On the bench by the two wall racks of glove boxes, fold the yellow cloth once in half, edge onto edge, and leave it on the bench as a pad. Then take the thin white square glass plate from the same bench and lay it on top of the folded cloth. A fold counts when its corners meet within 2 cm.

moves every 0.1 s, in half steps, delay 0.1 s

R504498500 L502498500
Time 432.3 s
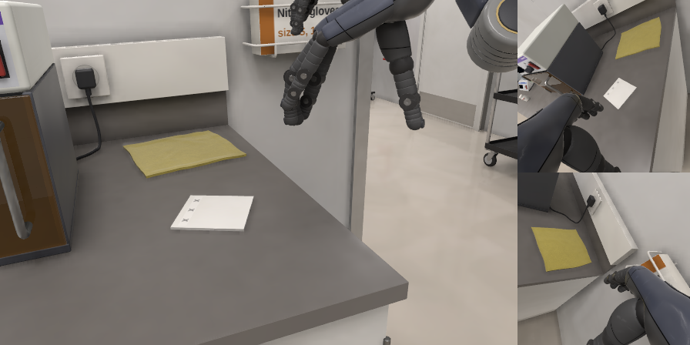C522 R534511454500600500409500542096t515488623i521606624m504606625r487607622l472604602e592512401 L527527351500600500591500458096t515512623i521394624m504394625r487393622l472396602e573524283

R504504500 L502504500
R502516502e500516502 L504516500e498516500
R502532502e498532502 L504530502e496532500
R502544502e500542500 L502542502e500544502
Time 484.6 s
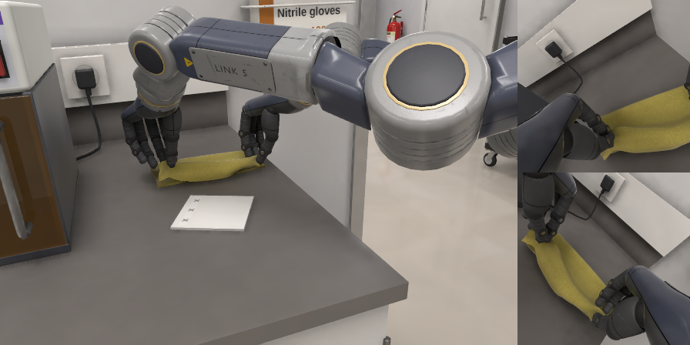C522 R499562422481598507433481571004t515536624i521557625m504553626r488552622l473555609e601544392 L464557406501599515556511418000t515459625i521454624m508447626r488453622l473451609e538520332

R502498502t500506500i500495500m500494499r500496500l500495500
Rt500507500i500494500
Rt500505499i500493499
Rt500504499i500492498
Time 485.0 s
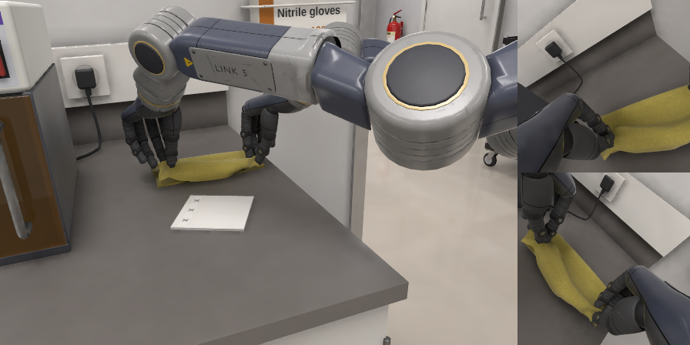C522 R499562422481598507433481571001t515537626i521554627m503550627r488547622l472549609e601544392 L464557406501599515556511418000t515459625i521454624m508447626r488453622l473451609e538520332

Rt501522492i499488495m501493496
Rt503537483i498482492m502489494
Rt505548473i497476487m502486492
hold
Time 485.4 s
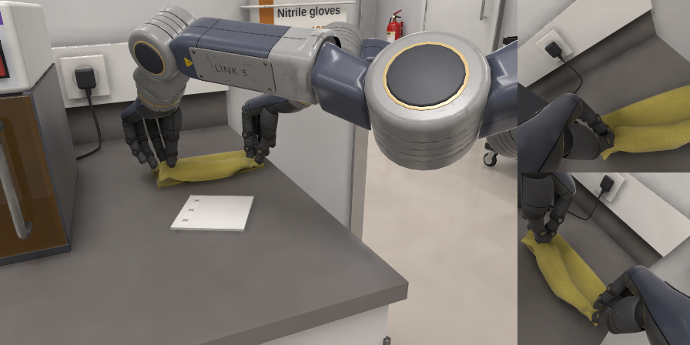C522 R499562422481598507433481571000t516538626i520553626m506548626r488547622l472548609e601544392 L464557406501599515556511418000t515459625i521454624m508447626r488453622l473451609e538520332

hold
hold
R502492502t505544474 L504496500
R502486502498498498500e492486496 L504492502
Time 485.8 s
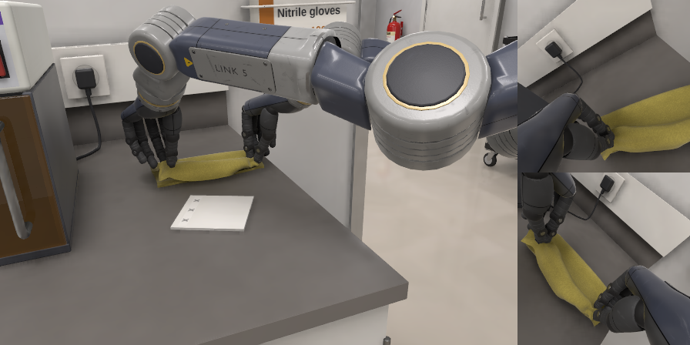C522 R499562422481598507433481571000t516540625i521553626m504548626r488547622l472548609e601544392 L464557406501599515556511418000t515459625i521454624m508447626r488453622l473451609e538520332

R500476504494494496500e484478496 L502490502498500500500
R500472504492492494500 L502488502
R500474506492492494500 L502490502498500498500
R498478506492492496500 L502490500498500498500
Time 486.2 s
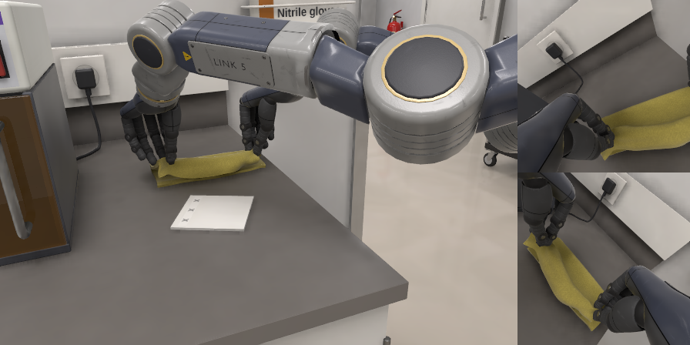C522 R499557422484599503429487569000t516540625i521553626m504548626r488547622l472548609e598540391 L463555407502599514556510417000t515459625i521454624m508447626r488453622l473451609e538518334

R500482504494494496500 L502490500
R502488504496496496500 L504494500498500500500
hold
L504498500
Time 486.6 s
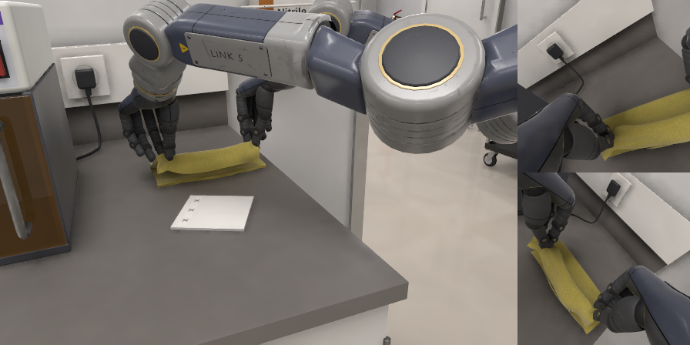C522 R498554423487599498426492566000t516540625i521553626m504548626r488547622l472548609e595537392 L463554407503599512556509417000t515459625i521454624m508447626r488453622l473451609e538517334

hold
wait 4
L506496500
hold
L504498500
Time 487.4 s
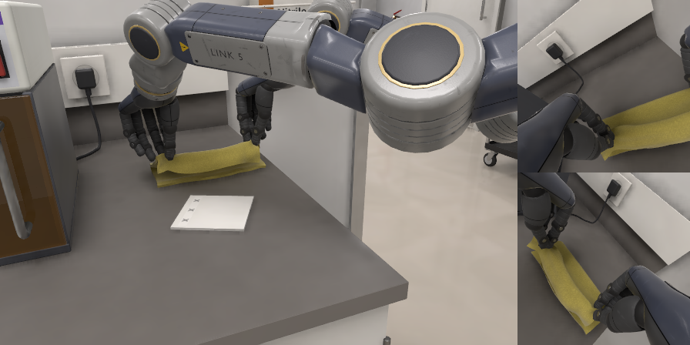C522 R498554423487599498426492567000t516540625i521553626m504548626r488547622l472548609e596537392 L463553407503599512556509417000t515459625i521454624m508447626r488453622l473451609e538517334

hold
hold
R502502502498496500500 L504504500
R504508504494492498500 L504510500502502502500
R502514508492490496500 L502516502502504502500
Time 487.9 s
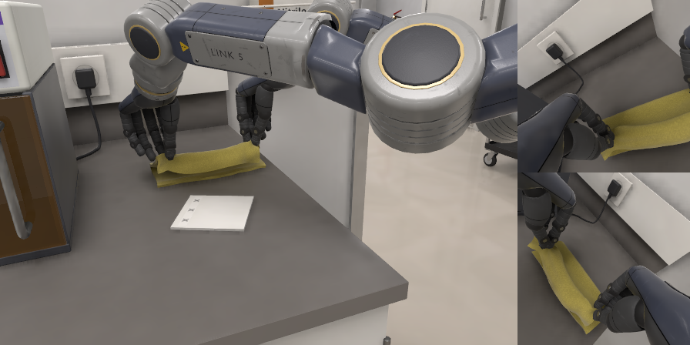C522 R498555423487599497424493565000t516540625i521553626m504547626r488547622l472548609e595537393 L463554407503599512555509417000t515459625i521454624m508447626r488453622l473451609e538518334

R500516512494488496500 L500516504502504502500
R498514516494488496500 L500514506502504502500
R498512516494490498500 L502512506504502504500
R498510514496492498500 L502510506
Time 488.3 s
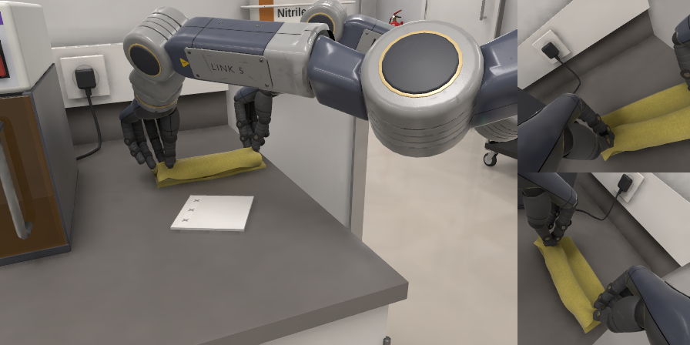C522 R498558425491599491419498559000t516540625i521553626m504547626r488547622l472548609e594537395 L463558408502599514553511416000t515459625i521454624m508447626r488453622l473451609e538519335

R500510508498494498500 L502508504
R502504506m501488493
hold
L504498500
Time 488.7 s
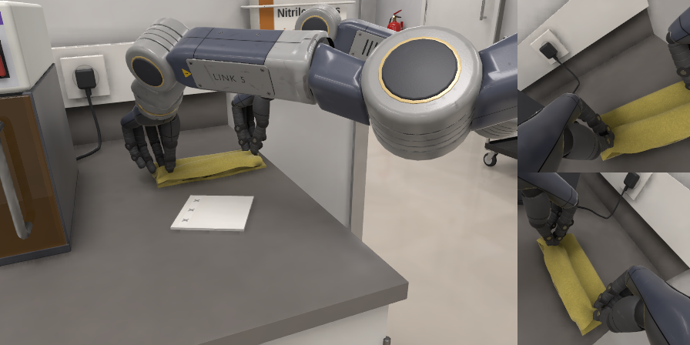C522 R497560427493599489417500556000t516540625i521554626m504547626r488547622l472548609e593537397 L462560409501599515553513416000t515459625i521454624m508447626r488453622l473451609e539519336

hold
hold
R502502502 L502500502502500502500
R500504506502500502500 L500502506504498502500
R500506510 L500504508502496500500
